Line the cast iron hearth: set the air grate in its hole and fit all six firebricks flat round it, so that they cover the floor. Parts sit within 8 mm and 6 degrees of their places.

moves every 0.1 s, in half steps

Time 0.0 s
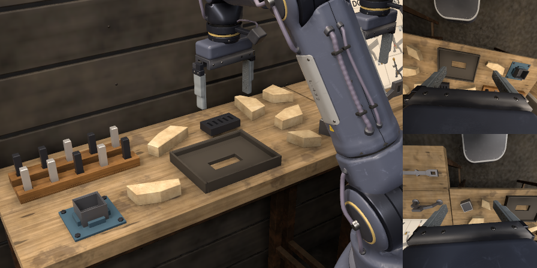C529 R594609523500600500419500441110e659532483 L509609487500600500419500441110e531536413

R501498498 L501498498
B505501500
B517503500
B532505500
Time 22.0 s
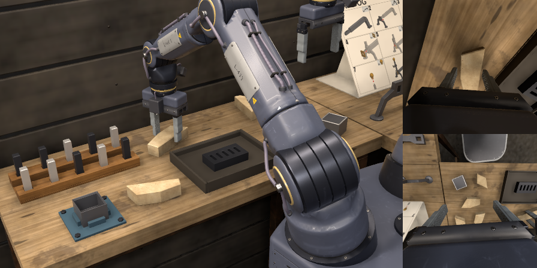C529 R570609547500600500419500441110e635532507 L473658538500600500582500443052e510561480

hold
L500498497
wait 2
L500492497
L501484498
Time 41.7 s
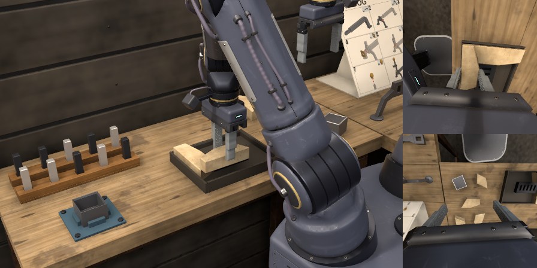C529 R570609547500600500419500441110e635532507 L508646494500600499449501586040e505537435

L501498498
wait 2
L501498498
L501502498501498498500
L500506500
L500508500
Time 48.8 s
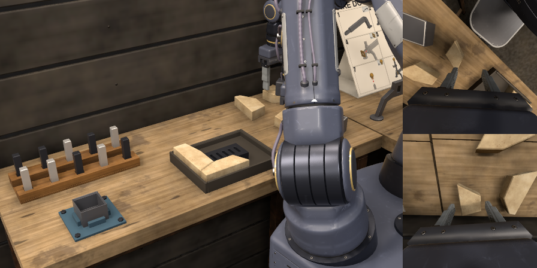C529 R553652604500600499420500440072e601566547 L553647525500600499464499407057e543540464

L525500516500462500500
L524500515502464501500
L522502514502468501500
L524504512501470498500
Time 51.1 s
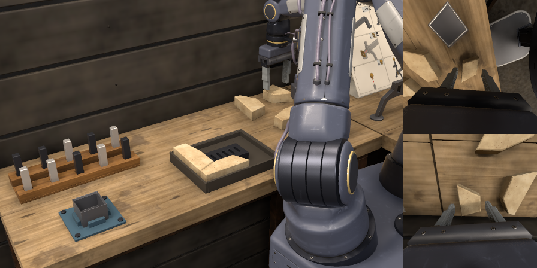C529 R553652603500600499420500440072e601566547 L563652532500600500513500401057e555545470

L498506499
L497512497500502500500
L497514497
L497516497
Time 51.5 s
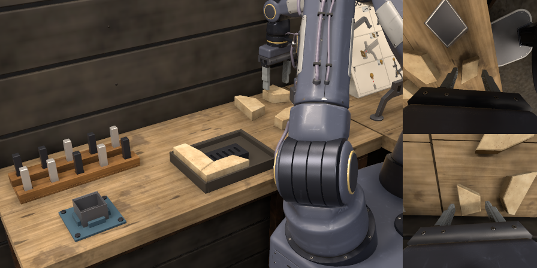C529 R553652603500600499420500440072e601566547 L563654532500600500513500401057e555546471

L497516497
L498512499
L500508497
L500504497
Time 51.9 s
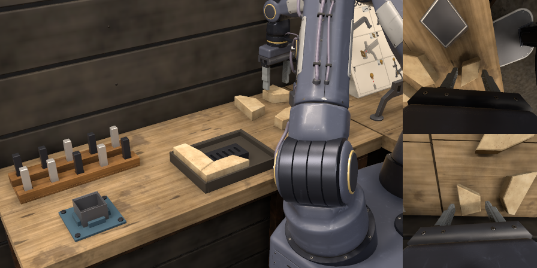C529 R553652603500600499420500440072e601566547 L563657532500600500512500401057e555547473

hold
hold
L498498499500500500471
hold
hold
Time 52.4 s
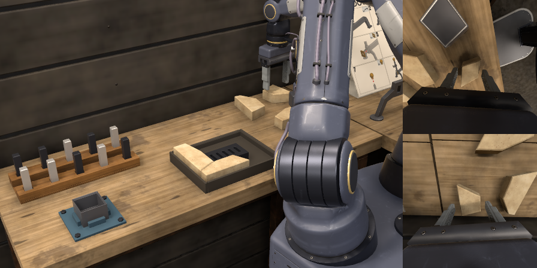C529 R553652603500600499420500440072e601566547 L562657532500600500512500401057e555547473

hold
hold
hold
hold
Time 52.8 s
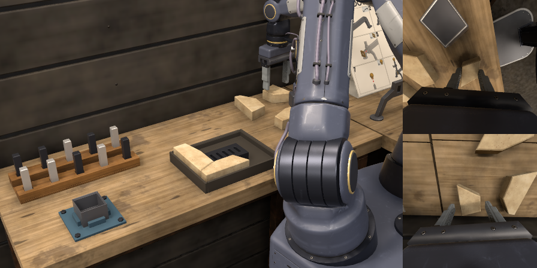C529 R553652603500600499420500440072e601566547 L562657532500600500512500401040e555547473

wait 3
L500492497
L500482497
L501470498
L501462498
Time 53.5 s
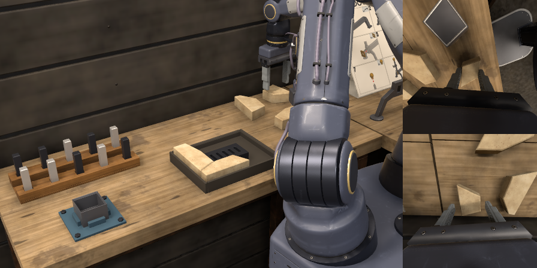C529 R553652603500600499420500440072e601566547 L562654532500600500513500401040e554546471

L500454497500504500500
L497452495500506500500
L495454493502510501500
L494462492502514501500
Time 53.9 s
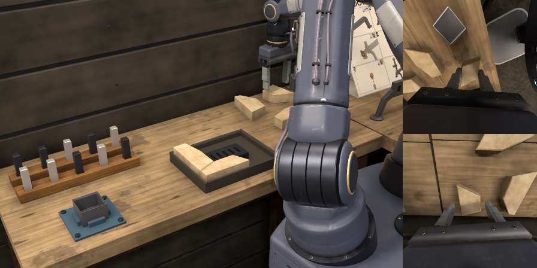C529 R553652603500600499420500440072e601566547 L562644531500600500508500400040e553542467

L491474489500518500500
L488488490500522500500
L486496488500528500500
L486498485500532500500
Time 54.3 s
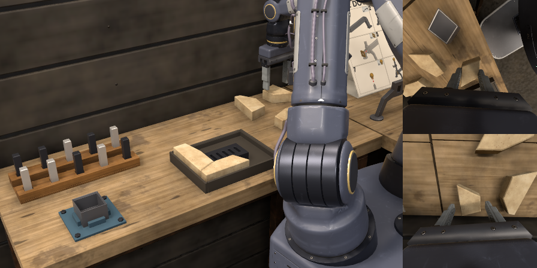C529 R553652603500600499420500440072e601566547 L560641530500600500491500400040e549540464

L482498484500534500500
L479498485500536500500
L482496484500538500500
L482496484500538500500
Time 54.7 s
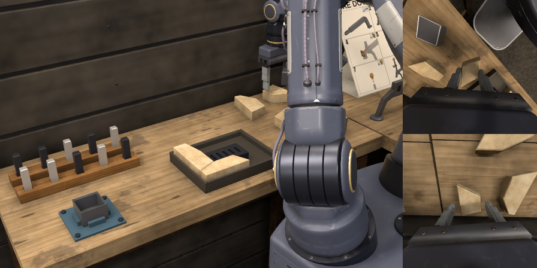C529 R553652603500600499420500440072e601566547 L556641527500600500464500407040e544539462

L482498484500538500500
L480500486500538500500
L480498486500536500500
L482496484500536500500
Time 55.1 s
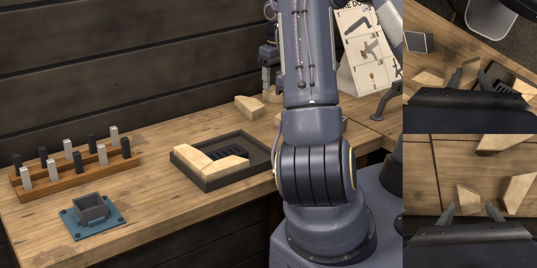C529 R553652603500600499420500440072e601566547 L552641524500600500439500421040e538538461

L480496483500538500500
L482498482500538500500
L483498483500538500500
L483498483500536500500
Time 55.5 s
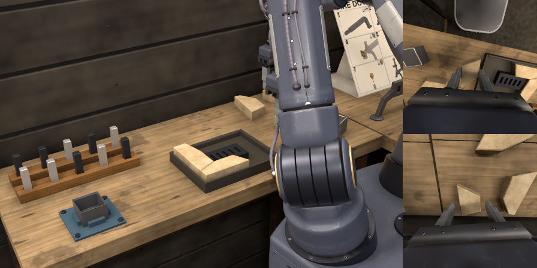C529 R553652603500600499420500440072e601566547 L547641521500600500418500442040e533537458

L483498483500536500500
L482498484500538500500
L482500484499538502500
L479498485499538502500
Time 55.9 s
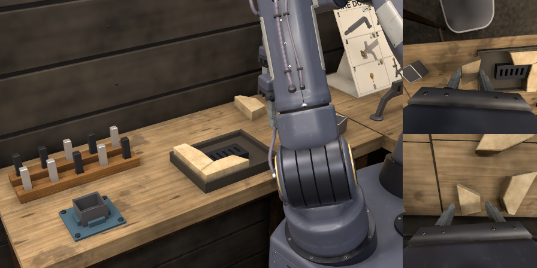C529 R553652603500600499420500440072e601566547 L544641518500600500406500467040e528536456

L480498483500538500500
L482498484500536500500
L482498484500536500500
L482498484500538500500
